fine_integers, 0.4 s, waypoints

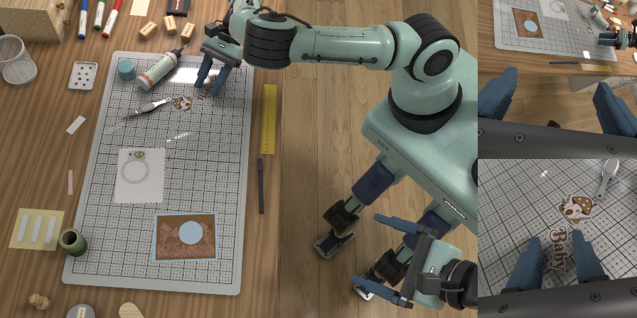R 237 -510 774, 75 25 -61, 31 -95 0, 37. L 338 39 1011, 17 -81 -56, -84 -41 35, 94. Camera 661 51 1771, -31 -32 -89, -75 66 3
23676,-50998,77405,-26685,-4260,-13062,3713,33768,3948,101072,20237,-10188,7534,9400

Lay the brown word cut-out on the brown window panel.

23673,-51000,77412,-26765,-4294,-12978,3113,33772,3945,101074,20237,-10188,7534,9400
